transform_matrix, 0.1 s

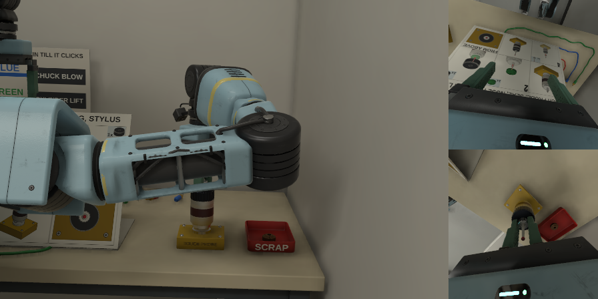R 383 -473 1040, -1 0 -100, 83 -55 -1, 19. L 360 -65 1196, 0 0 -100, 0 100 0, 110. Base. Camera -581 -514 1289, 98 0 -18, 0 -100 4
right matrix: 0.554 0.833 -0.006 0.383 0.833 -0.554 0.001 -0.473 -0.002 -0.006 -1.000 1.040; gripper: 0.019
left matrix: -1.000 -0.001 0.000 0.360 -0.001 1.000 -0.001 -0.065 0.000 -0.001 -1.000 1.196; gripper: 0.110
base: 0.000 0.000 0.000

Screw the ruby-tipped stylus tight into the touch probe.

right matrix: 0.560 0.829 -0.006 0.383 0.829 -0.560 0.001 -0.473 -0.003 -0.006 -1.000 1.040; gripper: 0.033
